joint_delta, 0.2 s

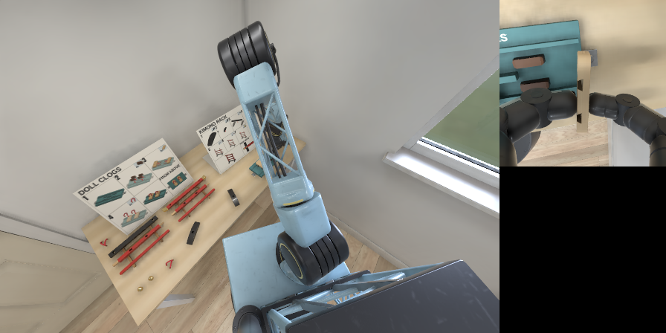R joints -13 47 -33 114 46 23 13, 662 -170 72, 9 -13 -99, 41 -90 16, 6, tips 0 -16 157, 30 100 174, 0 13 160, -30 110 169. Torso joints 504. Base. Camera 10 184 905, 56 -16 -81, -27 -96 0

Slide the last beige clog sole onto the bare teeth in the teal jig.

R547490538505529441384494t500502499i500500500m500496498r500501499 B500500500
